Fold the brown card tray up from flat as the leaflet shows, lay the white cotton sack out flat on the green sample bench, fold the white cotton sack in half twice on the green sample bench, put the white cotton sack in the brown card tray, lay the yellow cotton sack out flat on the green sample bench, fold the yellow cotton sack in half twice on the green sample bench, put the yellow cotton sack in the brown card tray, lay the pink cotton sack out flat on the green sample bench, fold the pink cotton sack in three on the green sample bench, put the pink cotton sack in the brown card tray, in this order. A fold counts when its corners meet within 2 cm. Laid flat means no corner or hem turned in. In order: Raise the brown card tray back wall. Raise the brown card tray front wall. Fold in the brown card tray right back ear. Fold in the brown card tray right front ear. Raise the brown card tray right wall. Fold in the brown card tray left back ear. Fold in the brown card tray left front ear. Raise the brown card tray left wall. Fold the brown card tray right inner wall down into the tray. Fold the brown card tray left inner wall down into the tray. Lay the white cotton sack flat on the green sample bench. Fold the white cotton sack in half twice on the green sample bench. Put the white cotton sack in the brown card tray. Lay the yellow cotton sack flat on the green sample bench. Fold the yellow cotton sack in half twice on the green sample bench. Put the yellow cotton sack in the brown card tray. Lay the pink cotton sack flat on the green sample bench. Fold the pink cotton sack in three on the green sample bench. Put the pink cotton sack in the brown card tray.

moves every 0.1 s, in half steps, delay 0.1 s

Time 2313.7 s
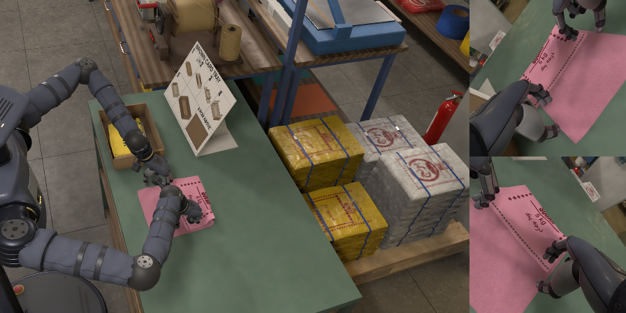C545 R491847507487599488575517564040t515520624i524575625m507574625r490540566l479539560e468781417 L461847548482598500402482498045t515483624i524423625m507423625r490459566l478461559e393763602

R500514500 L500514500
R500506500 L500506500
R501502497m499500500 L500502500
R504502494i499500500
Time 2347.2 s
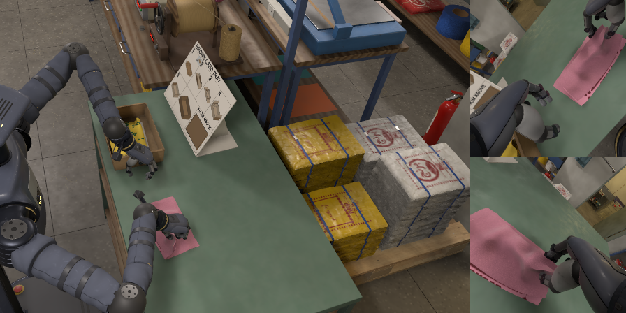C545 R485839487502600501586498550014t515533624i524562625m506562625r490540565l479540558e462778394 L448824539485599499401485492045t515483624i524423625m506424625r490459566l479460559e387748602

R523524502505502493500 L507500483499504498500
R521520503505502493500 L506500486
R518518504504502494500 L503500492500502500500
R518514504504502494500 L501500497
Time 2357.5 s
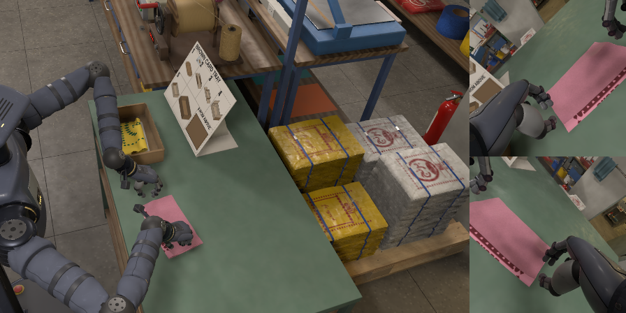C545 R486839480499600502574500567019t516533622i523567624m506567623r490540564l479539558e456774383 L457839527501600500406501466013t516463621i523436624m506435623r490460564l479460558e406757590

R497534513504504495500 L506538490501492493500m500493502r500500502
R498532505r500500501 L501534497e511520490
R499528503 L500528500
R500524500 L500522500
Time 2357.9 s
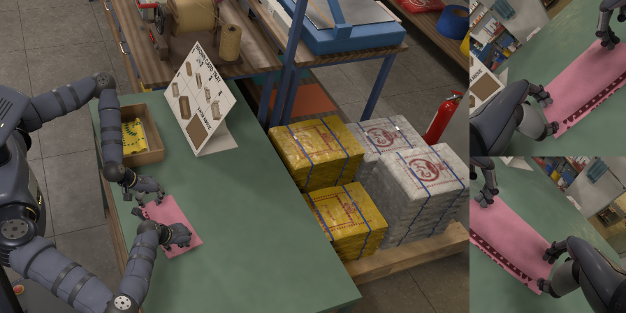C545 R485846483502600505576495565035t514522624i524572625m506573626r490540566l478539559e458779386 L459846525505600500408505461035t515478625i524428625m506428625r490460566l479461560e412764585

R501516497 L500516500
R499508498 L498510501
hold
hold
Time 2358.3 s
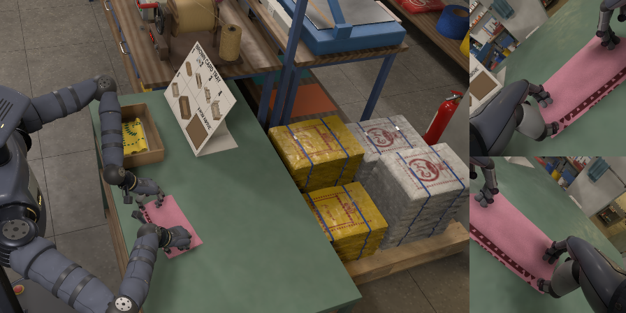C545 R485850483502600505576495565036t514522624i524572625m506573626r490540566l478539559e458781387 L459850525505600500408505462036t515479625i524428625m506428625r490460566l479461560e412766585

R500500500
hold
R500504500 L500502500
R500506500 L500504500
R500506500 L500506500
R500508500t501500500 L500506500
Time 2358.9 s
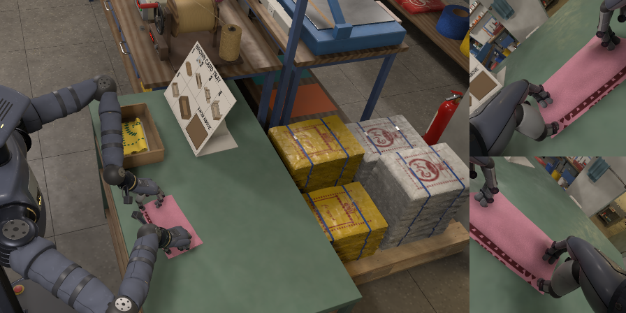C545 R485850483503600505576495565036t514522624i524572625m506573625r490540566l478539559e458782387 L459850525505600500408505462036t515479625i524428625m506428625r490460566l479461560e412767585

L500506500
hold
Rt501499500
hold
Rt502499501m501500500
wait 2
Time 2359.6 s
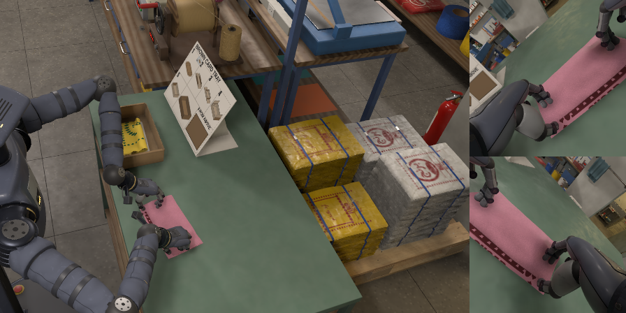C545 R485850483503600505576495565036t514521624i524572625m506572625r490540566l478539559e458782387 L459850525505600500408505462036t515478624i524428625m506428625r490460566l479461560e412767585

R500508500 L500508500
R500510500
Rt502499500
hold
Lt501501500
hold
R500508500
Rt503499500m499500500 L501506502t501502500m500499500
Li497492500m498492500
Li497487500m498487500
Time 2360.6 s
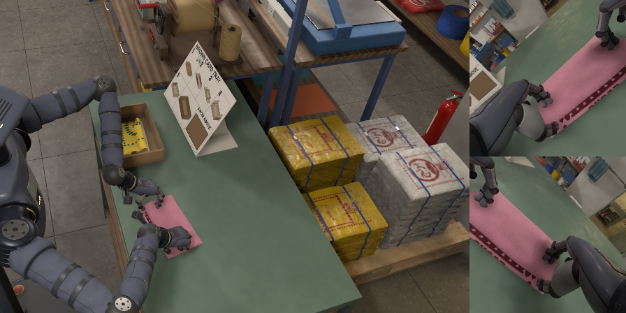C545 R485850483503600505576495565036t515521624i524572625m506572625r490540566l478539559e458782387 L459850525505600500408505462036t515479624i524427625m506427625r490460566l479461560e412767585

Rt502499501
R500508500
Rt501499501
hold
hold
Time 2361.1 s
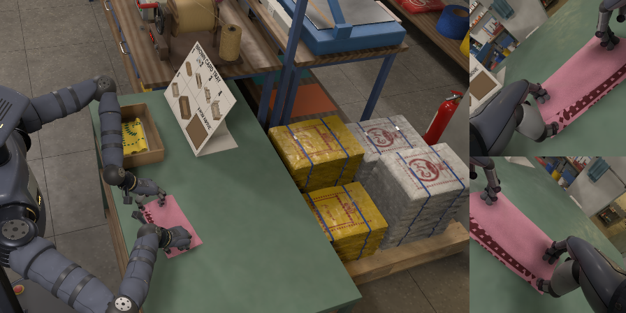C545 R485850483502600505576495565036t516521625i524572625m506572625r490540566l478539559e458782387 L459850525505600500408505462049t515479624i521415625m504416625r490460566l479461560e412767585

Rm501500500
Rt501499500
hold
Rt500499500m500501500
hold
hold
Ri497514500m497513500
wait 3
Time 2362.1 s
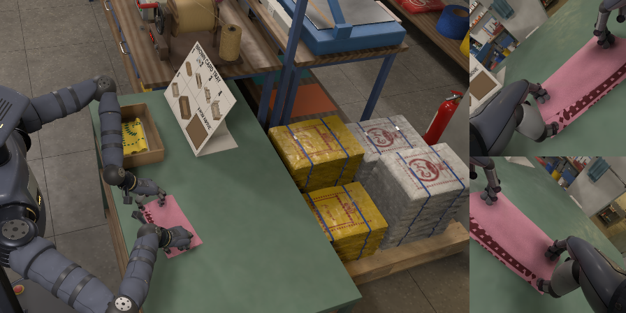C545 R485850483502600505576495565048t515521624i521584625m504583625r490540566l478539559e458782387 L459850525505600500408505462049t515479624i521415625m504416625r490460566l479461560e412767585

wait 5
L500508500501500502500
R500510500498500501500 L500508500499500503500
hold
L501508502
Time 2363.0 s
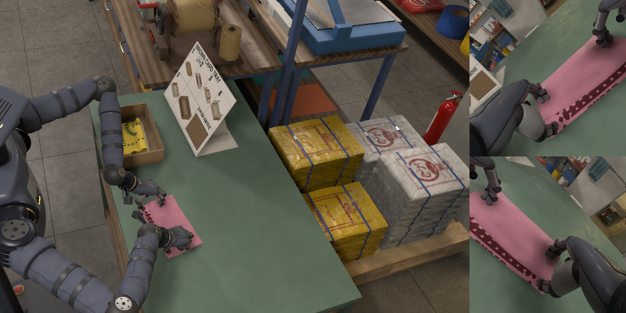C545 R485850483502600504576496565049t515522624i521586625m504585625r490540566l478539559e458782387 L459850525504600500408504462048t515478624i521415625m504415625r490460566l479461560e412767585

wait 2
Li500492500m500486500
hold
Li500493500
Li500495500
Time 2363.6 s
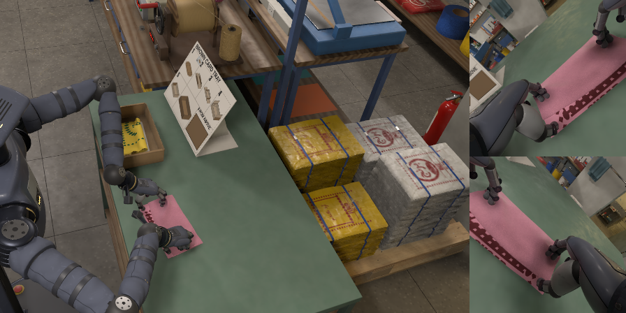C545 R485850483502600504576496565049t515522624i521586625m504585625r490540566l478539559e458782387 L459850525504600500408504462056t515478624i521409625m504407625r490460566l479461560e412767585

Li500496500
Li500496500
hold
hold
hold
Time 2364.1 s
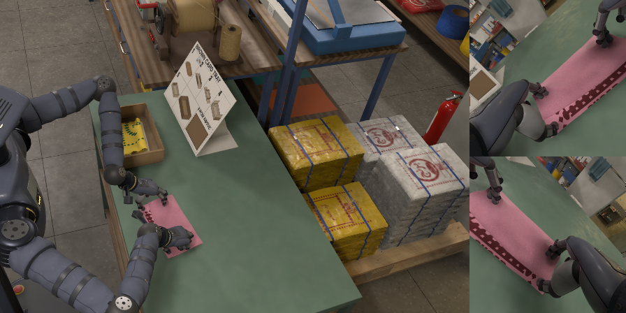C545 R485850483502600504576496565049t515522624i521586625m504585625r490540566l478539559e458782387 L459850525504600500408504462062t515479624i521402625m504402625r490460566l479461560e412767585

Ri500506500m500507500
Ri500507500m500514500
Ri500506500
Ri500505500
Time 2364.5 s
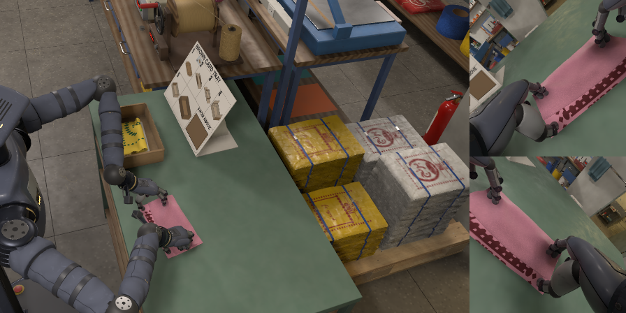C545 R485850483502600504576496565054t515522624i521591625m504591625r490540566l478539559e458782387 L459850525504600500408504462062t515479624i521402625m504402625r490460566l479461560e412767585

Ri500504500
Ri500504500
Ri500503500
hold
Ri500501500
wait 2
L501506502
R502506499 L501504502
R502502499 L500500500
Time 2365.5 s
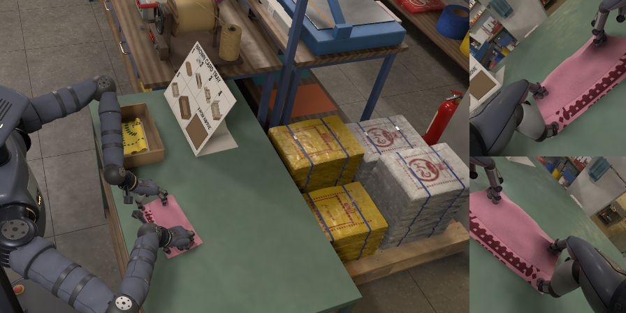C545 R485850483502600504576496565062t515521624i521598625m504599625r490540566l478539559e458782387 L459850525504600500408504462062t515479624i521402625m504402625r490460566l479461560e412767585

R500494500 L500492500
R500478500 L500476500
R500460500 L500460500
R499460498 L500460500e495470503
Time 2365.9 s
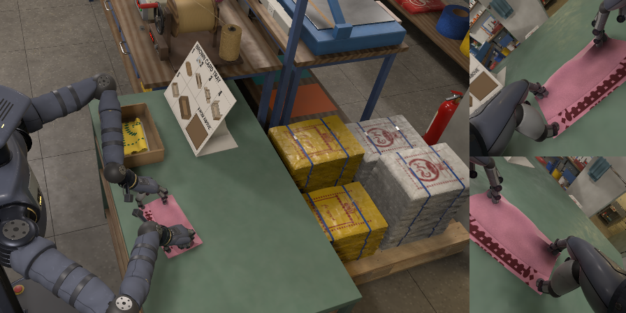C545 R486847483502600504576496565063t516521625i521598625m504599625r490540566l478539559e458781387 L459847525504600500408504462063t515480624i521402625m504402625r490460566l479461560e412765585

R500512500 L498512501e502506499
L500528500
R501516502
hold
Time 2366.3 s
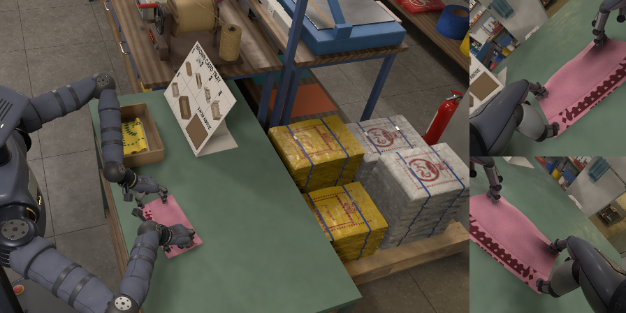C545 R486847483502600504576496565063t516520625i521598625m504599625r490540566l478539559e458781387 L459847525504600500408504462063t515480624i521402625m504402625r490460566l479461560e412765586

hold
R495472498 L495474498
R496450500 L496454497
R497460499 L497464499
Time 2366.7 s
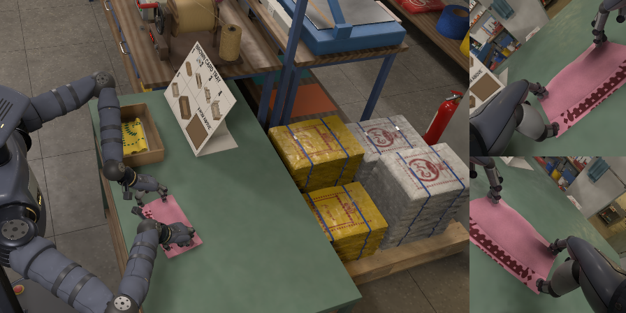C545 R485845483502600504576496565063t516520625i521598625m504599625r490540566l478539559e458779386 L459845525504600500408504462063t515480624i521402625m504402625r490460566l479461560e411764586

hold
hold
R501502502
hold
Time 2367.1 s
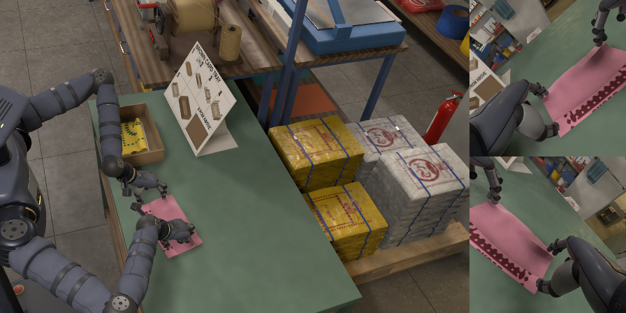C545 R485840483502600504576496565063t516520625i521598625m504599625r490540566l478539559e458777386 L458840525504600500408504462063t515480624i521402625m504402625r490460566l479461560e410761587

hold
R484510490t499500500i503491500m503491500 L485508492500498500500i503508500m502509500
R469522480500502500500i503488500m503487500 L469520484i503512500m502513500
R465532475i502488500m502488500 L465532480500498500500i502511500m501512500e515518486
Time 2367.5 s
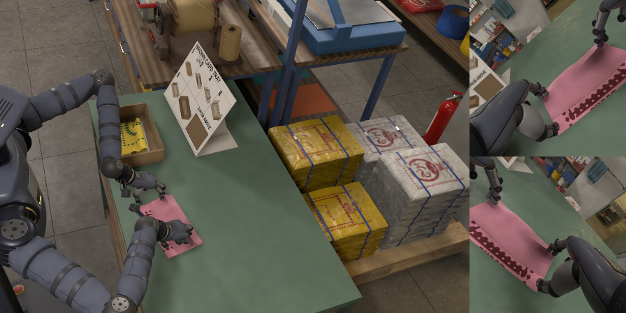C545 R483842482502600504576496565058t515520625i523593625m505594625r490540566l478539559e457778385 L456842524504600500408504461059t515480624i523407625m505406625r490460566l479461560e411762586

R470538477500502500500i500488500m500488500 L469538482500498500500i500512500m500512500
R483534489i500488500m500488500 L482532491500498500500i500512500m500512500
R494524496t500498499i500497500m500496500 L493526499t500504500i500507500m500507500
R498512501t501511498i500496500m500497500r500500499l501500499 Lt500490498i500503499m500503499r500500499l500500499
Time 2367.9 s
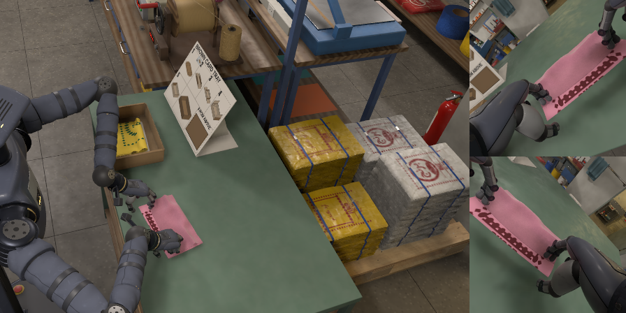C545 R478849478502600504577496564042t515520625i524578625m506578625r490540566l478539559e455782382 L451849521504600500409504460043t516480624i524422625m506422625r490460566l479461560e413767583

Rt501500500i500497500m500497500r500501500l501500500 L500504500t499499500i500503500m500502500r499500500
Rt501508499i499494499m500494499r500500499 Lt500490498i499507499m500506499r500500499
Rt502522493i499485497m500486496r500500497l500500498 Lt502477493i499515497m500515496r500500497l500500498
Rt500501500i500498500m500499500r500499500l500499500 Lt500499500i500501500m500501500r501500500l500501500
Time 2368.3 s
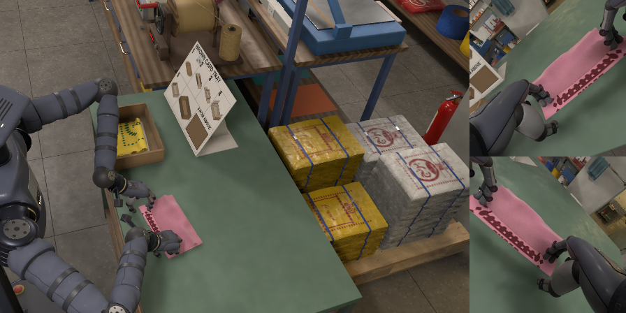C545 R477850478502600504577496564032t516527623i523573625m506573624r490540566l479539559e454783382 L451850521504600500409504460031t515474623i523428625m506428624r490460565l479460559e414768583

Rt499489502i501503501r500500501 Lt499511503m500496502r500500501
R500500500l500500502 L500502500i501493502r500500502l500500501
R500502500m500502501 L499502498501500497500
R499502498i500501500 L497502499
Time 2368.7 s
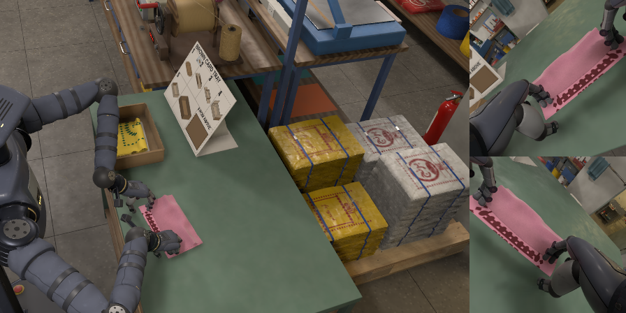C545 R477850478502600504577496564036t515522624i524573625m506573625r490540566l479539560e454783382 L451850521504600500409504460036t515478625i524427625m506427625r490460566l478461559e414768583

R497502499 L497502499
L497502499
hold
L500500500502500499500
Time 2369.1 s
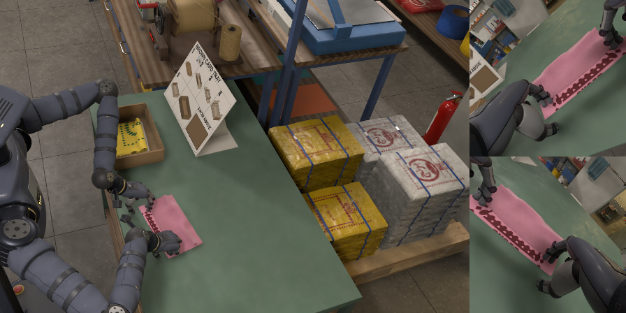C545 R477850478502600504577496564038t515521624i524573625m506574625r490540566l479539560e454783382 L451850521505600500409505460038t515479625i524427625m506427625r490460566l478461559e414769583

hold
hold
hold
R500502500 L500502500t501500499
R500504500 L500504500
